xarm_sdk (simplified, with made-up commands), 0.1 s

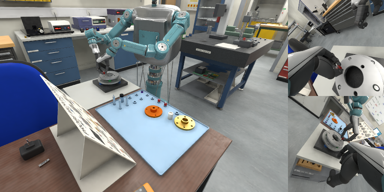R 461 -260 114, 0 1 -100, 53 85 0, 30, tips 16 16 107, 16 78 108, 6 44 74. L 561 -82 110, 0 0 -100, -71 71 0, 7, tips 16 -35 124, 24 -59 125, 6 -57 125. Base. Camera 1172 682 514, -70 -48 -53, -58 81 3
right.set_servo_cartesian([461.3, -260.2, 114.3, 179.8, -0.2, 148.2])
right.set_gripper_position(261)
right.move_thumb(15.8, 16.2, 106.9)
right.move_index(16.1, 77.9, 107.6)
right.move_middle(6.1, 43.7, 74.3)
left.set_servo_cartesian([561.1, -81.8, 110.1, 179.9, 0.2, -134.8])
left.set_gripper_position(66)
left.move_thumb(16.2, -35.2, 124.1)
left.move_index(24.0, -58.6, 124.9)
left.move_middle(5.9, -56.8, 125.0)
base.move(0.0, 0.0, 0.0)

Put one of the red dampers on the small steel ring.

right.set_servo_cartesian([461.3, -260.3, 114.2, 179.8, -0.2, 148.2])
right.set_gripper_position(264)
right.move_thumb(15.7, 16.2, 106.9)
right.move_index(16.1, 77.8, 107.7)
right.move_middle(6.2, 43.7, 74.4)
left.set_servo_cartesian([561.1, -81.8, 108.2, 179.9, 0.2, -134.8])
left.set_gripper_position(0)
left.move_thumb(16.5, -44.6, 121.1)
left.move_index(22.9, -53.4, 123.0)
left.move_middle(5.8, -52.5, 123.0)
